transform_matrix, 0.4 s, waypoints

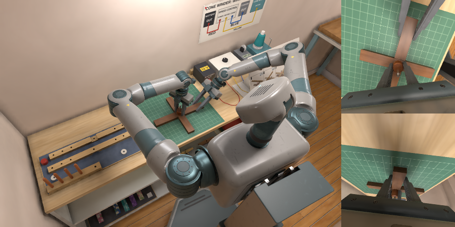R 558 -125 20, -3 64 -76, -100 -4 0, 39. L 553 -11 35, 0 0 -100, -89 -45 0, 35. Base. Camera -155 410 1101, 54 -27 -80, -42 -90 3
right matrix: 0.030 -0.999 -0.029 0.558 -0.764 -0.041 0.644 -0.125 -0.645 0.003 -0.764 0.020; gripper: 0.039
left matrix: 0.452 -0.892 -0.004 0.553 -0.892 -0.452 0.001 -0.011 -0.003 0.003 -1.000 0.035; gripper: 0.035
base: 0.000 0.000 0.000

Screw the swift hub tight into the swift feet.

right matrix: 0.031 -0.999 -0.033 0.558 -0.765 -0.045 0.642 -0.125 -0.643 0.005 -0.766 0.020; gripper: 0.033
left matrix: 0.423 -0.906 -0.002 0.553 -0.906 -0.423 -0.003 -0.012 0.002 0.003 -1.000 0.035; gripper: 0.030
base: 0.000 0.000 -0.001
